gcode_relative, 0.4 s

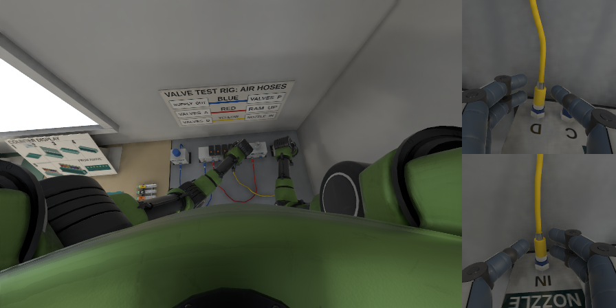R 387 -362 894, 0 0 -100, -1 100 0, 23, tips 0 -20 145, 12 19 146, -12 20 147. L 380 -38 895, 0 -8 -100, -1 100 -8, 28, tips 0 23 146, 12 -22 146, -12 -22 147. Base. Head -5 69. Camera 87 -7 1819, 36 -3 -93, -8 -100 0

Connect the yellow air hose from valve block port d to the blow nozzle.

T1 G91 G1 X0.6 Y0.5 Z3.9 A0.0 B0.0 C0.0 S26.2
T2 G91 G1 X-0.3 Y0.6 Z4.2 A0.0 B0.0 C0.0 S26.4
